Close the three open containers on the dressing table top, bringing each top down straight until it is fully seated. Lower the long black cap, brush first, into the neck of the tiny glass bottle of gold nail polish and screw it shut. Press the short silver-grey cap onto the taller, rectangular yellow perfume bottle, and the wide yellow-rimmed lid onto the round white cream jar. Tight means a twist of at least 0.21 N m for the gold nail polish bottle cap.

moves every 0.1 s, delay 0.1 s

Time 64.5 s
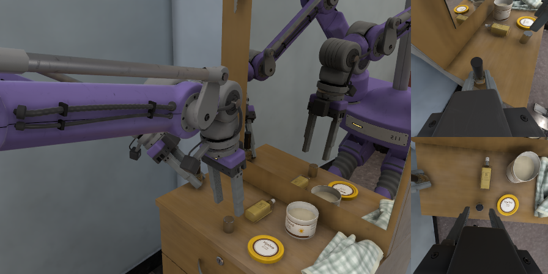C527 R511628411513599511568500427046e442538324 L497640451572567480474500404023e392549396

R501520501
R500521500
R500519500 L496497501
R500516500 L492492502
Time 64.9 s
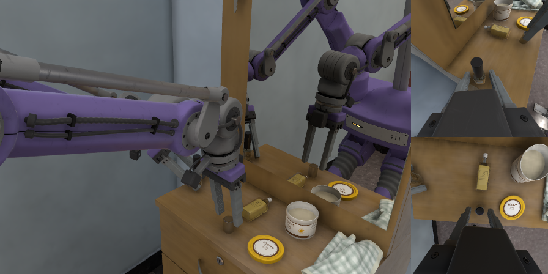C527 R512636411513598512568500427040e444540326 L497640452572567480474500404044e392549396

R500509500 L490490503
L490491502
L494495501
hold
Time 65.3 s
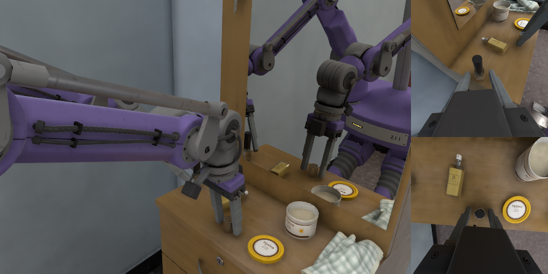C527 R512640411513598512568500427040e445541327 L493636452572567480474500404044e390547395

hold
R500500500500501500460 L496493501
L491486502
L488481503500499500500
